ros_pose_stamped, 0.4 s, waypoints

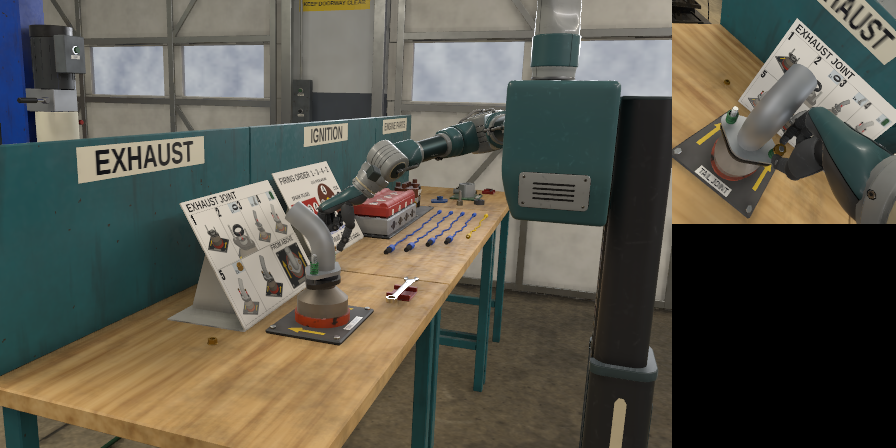R 496 -150 167, 3 10 -99, 98 21 5, 9, tips 17 30 124, 16 64 124, 6 45 64, -10 41 57, -22 41 52. Base. Camera -4 1110 491, 36 -91 -20, -93 -37 2
pose: {position: {x: 0.4962, y: -0.1495, z: 0.1674}, orientation: {x: -0.627, y: -0.778, z: -0.047, w: 0.020}}
gripper: {position: 0.0095}
thumb: {thumb_x: 0.0166, thumb_y: 0.0299, thumb_z: 0.1241}
index: {index_x: 0.0157, index_y: 0.0638, index_z: 0.1241}
middle: {middle_x: 0.0062, middle_y: 0.0449, middle_z: 0.0636}
ring: {ring_x: -0.0099, ring_y: 0.0408, ring_z: 0.0573}
little: {little_x: -0.0220, little_y: 0.0406, little_z: 0.0518}
base: {forward: 0.0000, left: 0.0000, turn_left: 0.000}

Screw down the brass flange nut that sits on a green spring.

pose: {position: {x: 0.4960, y: -0.1494, z: 0.1678}, orientation: {x: -0.626, y: -0.778, z: -0.048, w: 0.020}}
gripper: {position: 0.0063}
thumb: {thumb_x: 0.0146, thumb_y: 0.0329, thumb_z: 0.1241}
index: {index_x: 0.0152, index_y: 0.0634, index_z: 0.1245}
middle: {middle_x: 0.0062, middle_y: 0.0439, middle_z: 0.0746}
ring: {ring_x: -0.0099, ring_y: 0.0398, ring_z: 0.0663}
little: {little_x: -0.0210, little_y: 0.0386, little_z: 0.0598}
base: {forward: 0.0002, left: 0.0000, turn_left: 0.000}
